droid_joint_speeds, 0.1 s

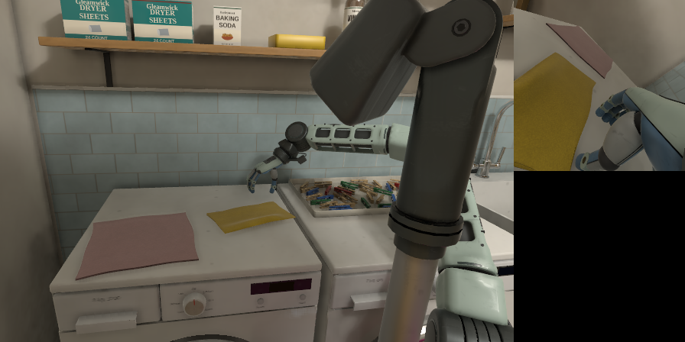R joints 31 53 79 85 -13 58 -63, 872 191 904, -2 13 -99, -14 98 13, 55, tips 13 5 104, 18 73 105, 3 73 105, -11 74 102, -23 76 91. Camera -96 398 1294, 93 -18 -31, -18 -98 3

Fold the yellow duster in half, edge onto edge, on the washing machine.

[-0.08, -0.04, 0.00, 0.01, -0.01, 0.02, 0.01, 0.31, 0.000, 0.000, 0.000, 0.000, 0.000, 0.000, 0.000, 0.000, 0.000, 0.000, 0.000, 0.000, 0.000, 0.000, 0.000]
